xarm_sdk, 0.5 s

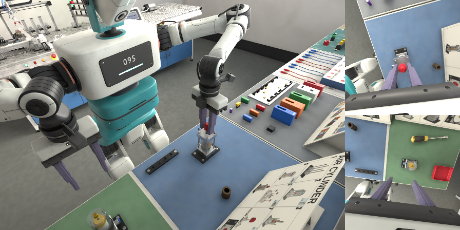R 304 -288 233, 0 0 -100, -8 -100 0, 71. L 381 134 149, 0 0 -100, 99 -17 0, 33. Base. Camera 696 -318 684, -57 51 -65, 71 70 -7
right.set_servo_cartesian([304.3, -288.0, 233.4, -180.0, 0.1, -4.8])
right.set_gripper_position(475)
left.set_servo_cartesian([381.4, 134.4, 148.9, 179.9, 0.1, 80.1])
left.set_gripper_position(217)
base.move(0.0, 0.0, 0.0)

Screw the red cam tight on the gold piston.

right.set_servo_cartesian([304.2, -288.2, 233.5, -180.0, 0.1, -4.7])
left.set_servo_cartesian([380.9, 135.4, 149.0, 179.9, 0.5, 147.6])
base.move(-0.1, 0.0, 0.0)
